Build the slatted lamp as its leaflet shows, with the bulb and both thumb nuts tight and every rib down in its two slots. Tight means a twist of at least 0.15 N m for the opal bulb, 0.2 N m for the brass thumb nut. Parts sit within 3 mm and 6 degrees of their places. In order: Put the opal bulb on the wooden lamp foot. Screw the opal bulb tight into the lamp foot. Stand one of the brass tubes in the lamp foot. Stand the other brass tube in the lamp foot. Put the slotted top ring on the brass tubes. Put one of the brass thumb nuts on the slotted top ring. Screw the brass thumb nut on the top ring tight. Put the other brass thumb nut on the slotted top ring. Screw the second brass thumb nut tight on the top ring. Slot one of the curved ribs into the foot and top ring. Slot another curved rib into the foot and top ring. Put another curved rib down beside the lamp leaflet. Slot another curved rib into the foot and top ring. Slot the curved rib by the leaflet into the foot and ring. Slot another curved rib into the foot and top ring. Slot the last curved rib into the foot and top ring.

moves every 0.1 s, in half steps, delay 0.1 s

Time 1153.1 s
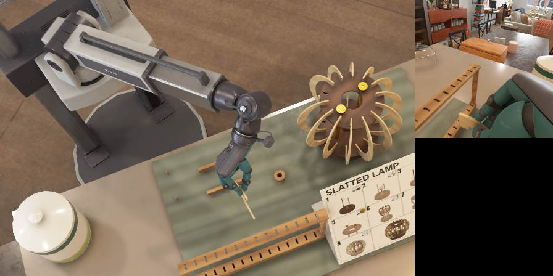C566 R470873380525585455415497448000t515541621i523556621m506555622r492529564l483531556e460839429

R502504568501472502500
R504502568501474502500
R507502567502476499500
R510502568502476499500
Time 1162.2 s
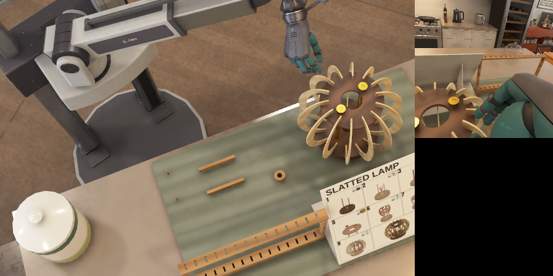C566 R526864460546587479468494405023t515529622i524566623m506567623r491531578l482532570e485832497

R529466541i500501500m500501500
R532470545t500495500i500505500m500505500
R532476543t500492500i500507500m500507500
R527482534t500490500i500510500m500510500
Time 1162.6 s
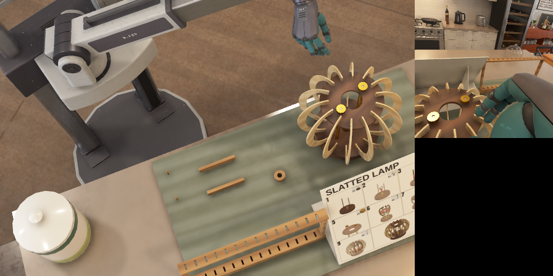C566 R533858470545587479468494405031t515524622i524571623m506571623r491531578l482532570e492826505

R521490523t500489500i500511500m500511500
R514494512t500489500i500511500m500511500
R506496505t500488500i500511500m500511500
R500498500t500488500i500511499m500511500
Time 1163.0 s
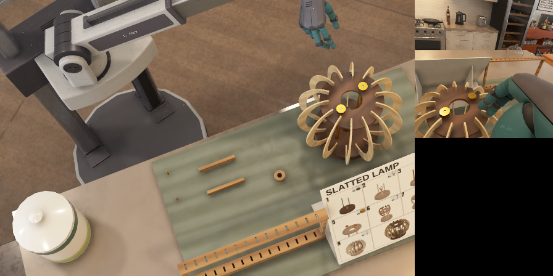C566 R536856474546586479468494405058t515511622i524585623m506585623r491531578l482532570e495824509

R499500498t500488500i500511498m500511500
Rt500489500i500511498m500511500
Rt500489500i500510498m500511500
Rt500490500i500509498m500510500
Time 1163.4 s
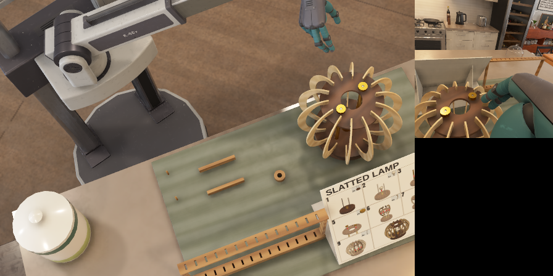C566 R536856474546586479468494405086t515497622i524598621m506598623r491531578l482532570e495824509

hold
hold
hold
R499500490501498502500t500503500i500497501m500496500
R499502482503494503500t500507500i500493502m500492500
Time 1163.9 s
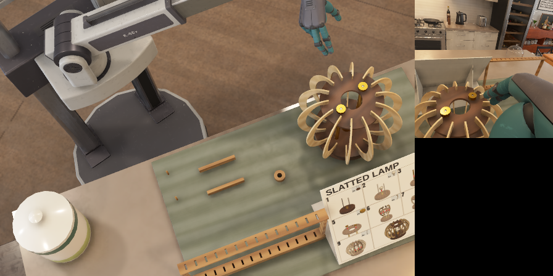C566 R536856474546587479468494405093t515490622i524603619m506605623r491531578l482532570e495824509

R497504470509486508500t500510500i500490503m500489500
R494504458512480511500t500511500i500490503m500489500
R493504448514476512500t500510500i500492502m500489500
R493506442516472512500t500511500i500492501m500489500
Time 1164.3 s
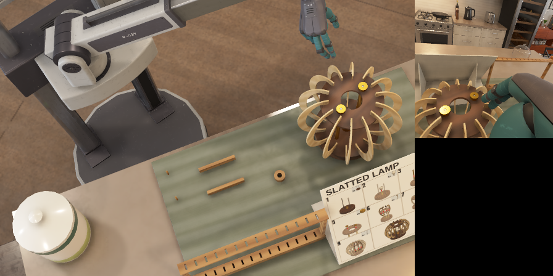C566 R535857468542590489479498402076t515502622i524593622m506592623r491531578l482532570e493822498

R494510437516470512500t500510500i500491501m500489500
R494510437514468511500t500508500i500489500m500489500
R492510438513466509500t500506500i500489500m500489500
R489512436512466507500t500505500i500491500m500489500
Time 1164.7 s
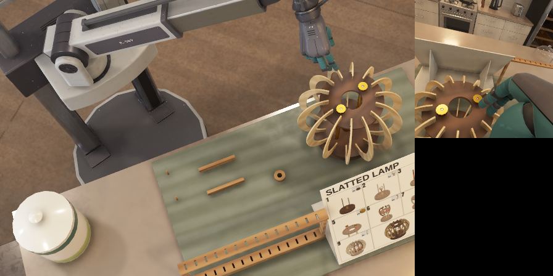C566 R534860457534594508501508400052t515513622i524581623m506579623r491531578l482532570e489820480

R491514436512466505500t500506500i500492500m500489500
R493514435511466503500t500507500i500491500
R491514436510466499500t500508500m500495500
R489514434510464497500t500508500i500493500m500496500
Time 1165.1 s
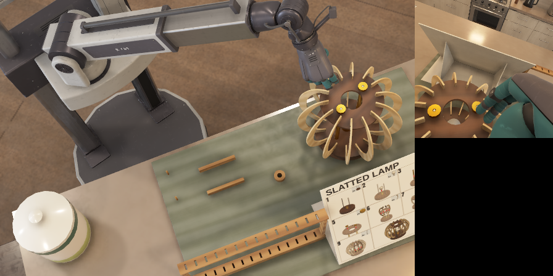C566 R532863443527593525528517406031t515521623i524569623m506566623r491531578l482532570e484821461

R488514433507464496500t500509500i500494500
R490516432506464492500t500506500
R493518435503466491500t500506500i500498500
R493520435502466487500t500505498i500498499m500498499
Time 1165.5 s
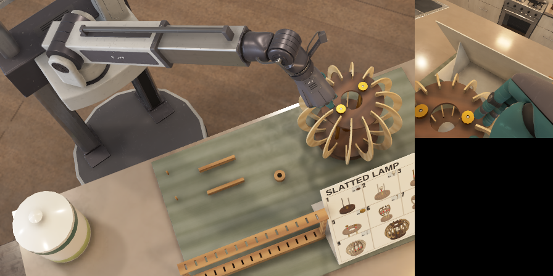C566 R530866432523591535550519416019t515529623i524563623m506563623r491531578l482532570e478825442

R493520435500468485500t500503499i500501500m500499500
R491522436499470484500t500501500i500501500m500501500
R492528438499472482500m500501500
R495534441496474480500
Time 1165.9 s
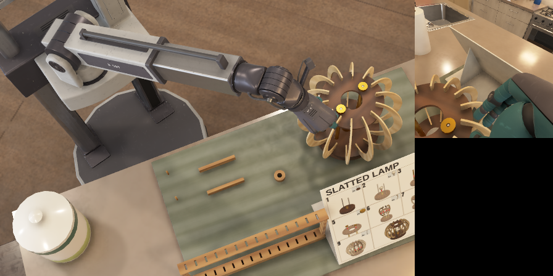C566 R529870419524589540570513430016t515532622i524563623m506563623r491531578l482532570e473832425

R498544452494476481500
R503550468495482483500
R507552489497490489500
R509546510
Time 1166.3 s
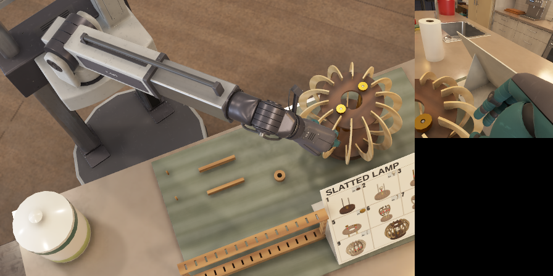C566 R529881411529587541581500442016t515532622i524563623m506563623r491531578l482532570e470844417

R509536516
R508528514
R504518507
R501512504
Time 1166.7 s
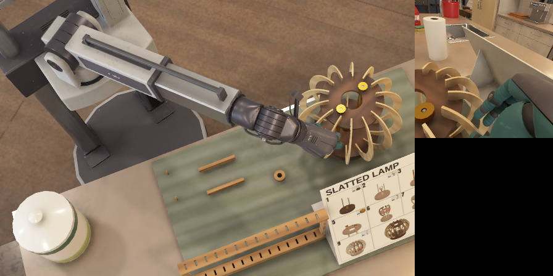C566 R531887414529587541582500442016t515532622i524563623m506563623r491531578l482532570e471850420

R500506500
hold
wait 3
R501498498
R503498495
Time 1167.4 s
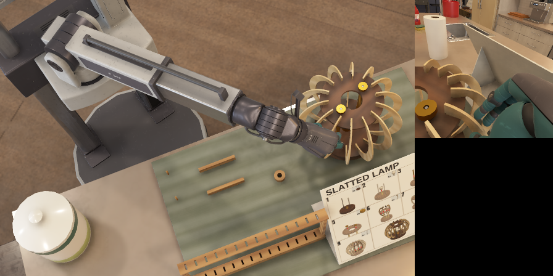C566 R532888414529587540581500442016t515532622i524563623m506563623r491531578l482532570e471851420

R503500495
hold
R501500498
hold
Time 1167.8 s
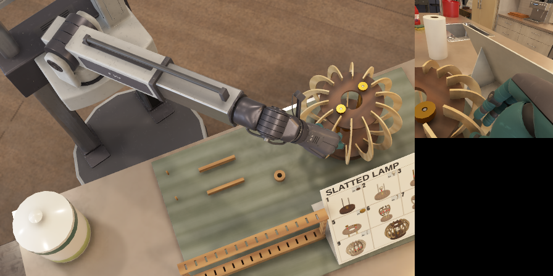C566 R532888414529587541581500442016t515532622i524563623m506563623r491531578l482532570e472851420

hold
R499500498
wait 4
R501498496
hold
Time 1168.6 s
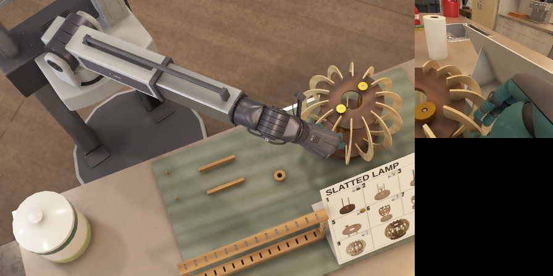C566 R533888414529587541581500442016t515532622i524563623m506563623r491531578l482532570e472851420

R501500496
hold
hold
hold
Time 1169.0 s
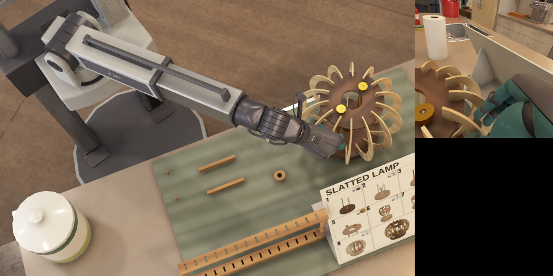C566 R533889414529587541581500442016t515532622i524563623m506563623r491531578l482532570e473851419

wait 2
R496498499
R493494498
R490488495
R488480489
R487464483
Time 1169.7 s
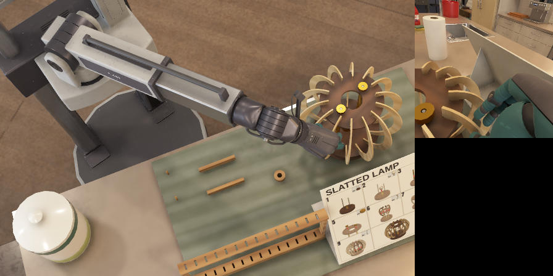C566 R531886413529587540581500442016t515532622i524563623m506563623r491531578l482532570e471849419

R482450476
R473442466
R467444460
R457446454
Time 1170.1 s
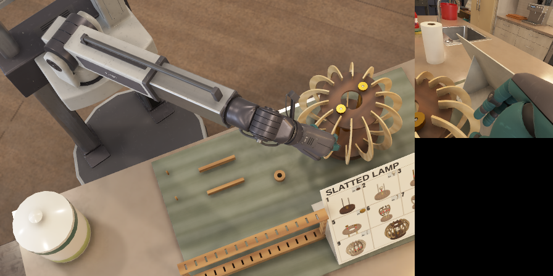C566 R526875407529587540581500442016t515532622i524563623m506563623r491531578l482532570e467840414

R451452454t500498500i500501500m500502500
R443458456t500494500i500505500m500505500
R438464460t500491500i500508500m500508500
R433466464t500489500i500511500m500510500
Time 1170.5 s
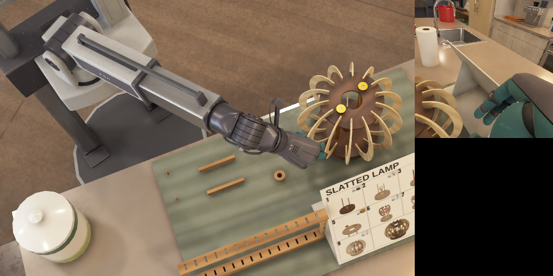C566 R515866398529587540581500442025t515527622i524568623m506568623r491531578l482532570e457832407

R430470467t500489500i500511500m500511500
R426474468t500489500i500511500m500511500
R422480469t500488500i500511500m500511500
R431486473t500488500i500511500m500511500
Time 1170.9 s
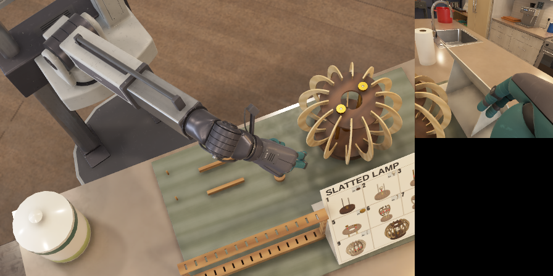C566 R500861392529587540581500442052t515514622i524581623m506581623r491531578l482532570e443828402

R448492480t500488499i500511499m500512500
R464496486t500489499i500511498m500512500
R476498490t500489500i500510498m500511500
Rt500489500i500510497m500511500
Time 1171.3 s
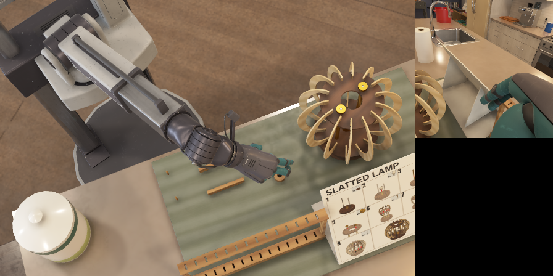C566 R491860389529587540581500442081t515500622i524595621m506596623r491531578l482532570e436827400

R497500497t500490500i500508498m500509500
hold
hold
hold
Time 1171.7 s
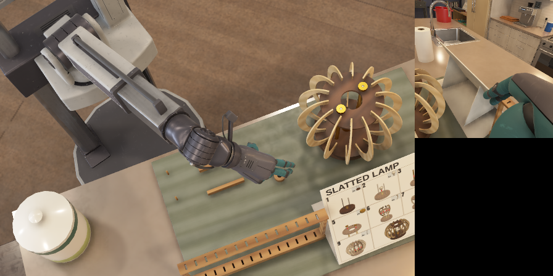C566 R491860389529587541581500442093t515490622i524603619m507605623r491531578l482532570e436827400

hold
hold
hold
hold
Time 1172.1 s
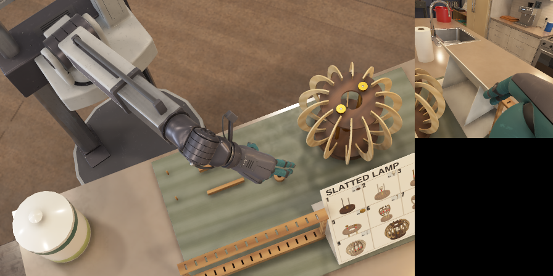C566 R491860389529587541581500442093t515490622i524603619m507605623r491531578l482532570e436827400

hold
hold
hold
hold
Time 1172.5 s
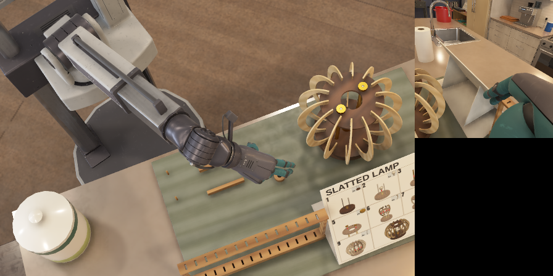C566 R491860389529587541581500442093t515490622i524603619m507605623r491531578l482532570e436827400

done
